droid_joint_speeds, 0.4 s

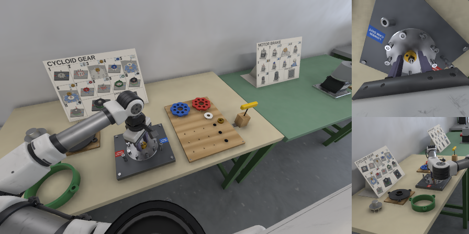R joints -63 90 85 129 87 93 67, 610 -9 27, 0 0 -100, -73 69 0, 40. Torso joints 605. Base. Camera 246 -27 535, 66 -24 -72, -34 -94 0

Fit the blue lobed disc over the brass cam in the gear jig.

[0.06, 0.09, -0.23, -0.07, -0.21, 0.13, -0.03, 0.60, 0.002, 0.000, 0.000, 0.000]
